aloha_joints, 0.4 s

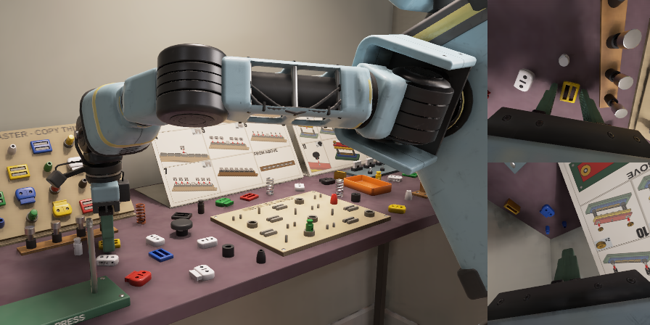R joints 122 95 -85 104 65 -65 -137, 498 -635 166, 56 -32 -76, 49 87 0, 0. L joints -43 122 53 78 104 -69 72, 554 479 14, 0 0 -100, 84 -54 0, 43. Torso joints 357. Base. Camera -251 1017 397, 63 -73 -24, -76 -65 0
[-0.753, 2.123, 0.919, 1.362, 1.814, -1.206, 1.248, 0.39, 2.131, 1.652, -1.484, 1.808, 1.134, -1.141, -2.392, 0.00, 0.357, 0.000, 0.000, 0.000]

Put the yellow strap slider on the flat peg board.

[-0.755, 2.122, 0.918, 1.366, 1.812, -1.202, 1.243, 0.20, 2.131, 1.652, -1.484, 1.808, 1.134, -1.141, -2.392, 0.00, 0.357, 0.000, 0.000, 0.000]
